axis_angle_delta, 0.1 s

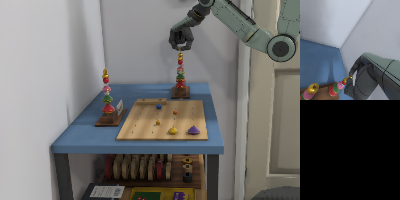R 554 -129 937, 6 -4 -100, 86 -50 7, 1, tips 22 40 128, 24 68 131, 8 53 81, -13 50 72. Base. Camera 276 1308 1155, 27 -92 -29, -96 -27 -4

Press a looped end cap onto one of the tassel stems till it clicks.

position: 0.0 0.0 -0.2; gripper: 0.0; thumb: 0.0 0.3 -0.1; index: 0.0 -0.3 -0.2; middle: 0.0 0.0 0.0; ring: 0.0 0.0 0.0
base: 0.0 0.0 0.0
